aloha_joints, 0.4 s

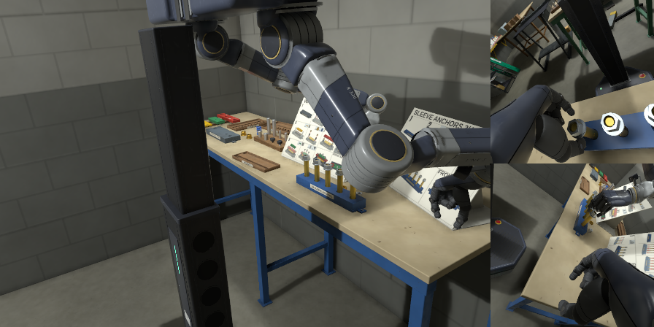R joints 84 50 -80 68 86 -90 -102, 376 -406 143, 0 0 -100, 14 99 0, 23, tips 16 20 124, 15 73 125, 7 43 74, -10 41 66, -21 39 60. L joints -10 62 -84 30 103 -89 -124, 432 -45 120, 0 1 -100, 94 35 0, 26, tips 15 -19 124, 16 -75 125, 6 -44 73, -10 -40 65, -21 -39 58. Torso joints 808. Base. Camera -358 -833 595, 42 83 -35, 87 -48 -8
[-0.169, 1.089, -1.467, 0.528, 1.790, -1.552, -2.160, 0.27, 0.015, -0.019, 0.124, 0.016, -0.075, 0.125, 0.006, -0.044, 0.073, -0.010, -0.040, 0.065, -0.021, -0.039, 0.058, 1.474, 0.879, -1.394, 1.181, 1.498, -1.577, -1.783, 0.24, 0.016, 0.020, 0.124, 0.015, 0.073, 0.125, 0.007, 0.043, 0.074, -0.010, 0.041, 0.066, -0.021, 0.039, 0.060, 0.808, 0.000, 0.000, 0.000]

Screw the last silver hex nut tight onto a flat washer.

[0.190, 0.988, -1.531, 0.986, 1.714, -1.154, -1.476, 0.27, 0.015, -0.018, 0.124, 0.015, -0.074, 0.125, 0.006, -0.044, 0.074, -0.010, -0.040, 0.066, -0.021, -0.039, 0.059, 1.475, 0.880, -1.394, 1.182, 1.499, -1.578, -1.783, 0.24, 0.016, 0.020, 0.124, 0.015, 0.073, 0.125, 0.007, 0.043, 0.074, -0.010, 0.041, 0.066, -0.021, 0.039, 0.060, 0.808, 0.000, 0.000, 0.000]
